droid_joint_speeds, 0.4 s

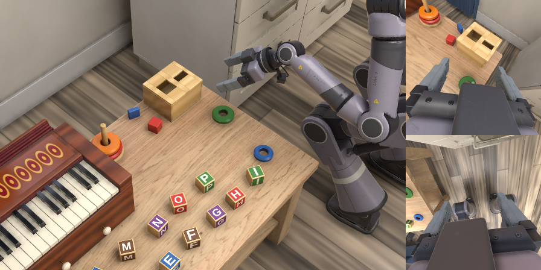R joints 88 4 -95 87 -92 85 -97, 402 30 283, 0 0 -100, 0 -100 0, 94. L joints -27 20 11 128 -6 -58 38, 373 417 187, 71 36 -61, 47 -89 1, 94. Torso joints 179. Camera -296 1362 1334, 39 -50 -78, -75 -66 5

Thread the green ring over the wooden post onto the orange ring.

[0.00, 0.00, -0.01, 0.00, 0.00, -0.01, 0.00, 0.00, 0.00, -0.01, 0.00, -0.01, -0.01, 0.01, 0.00, 0.00, -0.098]
